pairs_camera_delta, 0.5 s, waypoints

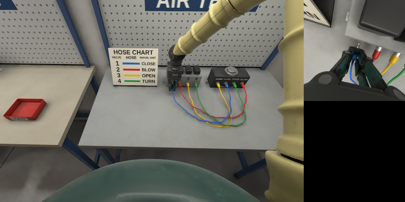R 127 -92 870, 0 64 77, 100 1 -1, 15. Base. Camera 1523, 0 -63 -77

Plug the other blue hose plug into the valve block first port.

position x=+1 y=-6 z=+6 rotation rx=+0.1 ry=+0.0 rz=+0.0 grip=-8 | base forward=+0 left=+0 turn_left=+0.0
